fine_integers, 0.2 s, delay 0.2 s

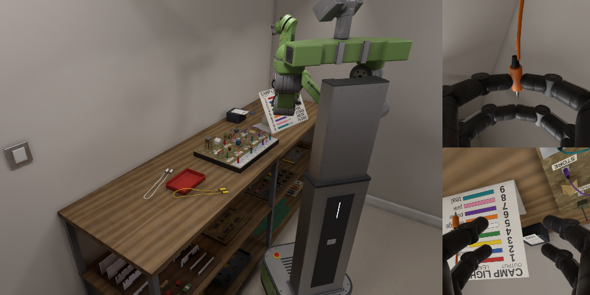R 533 -11 255, 56 12 -82, -21 98 0, 59, tips 18 -38 146, 18 37 146, -18 38 146, -18 -38 146. L 630 15 700, 95 -25 -17, 18 92 -33, 6, tips 19 11 130, 18 -11 130, -18 -6 130, -18 6 130. Base. Camera -1164 793 921, 86 -20 -47, -23 -97 0
53303,-1078,25511,-2673,25189,841,5905,1823,-3784,14645,1842,3721,14614,-1842,3753,14634,-1842,-3763,14633,62952,1547,70050,-774,17627,-4419,610,1903,1091,13027,1842,-1119,13018,-1842,-581,13045,-1842,580,13021,0,0,0

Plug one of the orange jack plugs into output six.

53227,-1050,25549,-2673,25181,844,5927,1823,-3809,14648,1842,3797,14604,-1842,3778,14633,-1842,-3775,14623,62846,1587,70097,-774,17623,-4415,0,1808,731,12801,1742,-541,12683,-1842,8,12723,-1842,54,12699,-1563,-76,2394
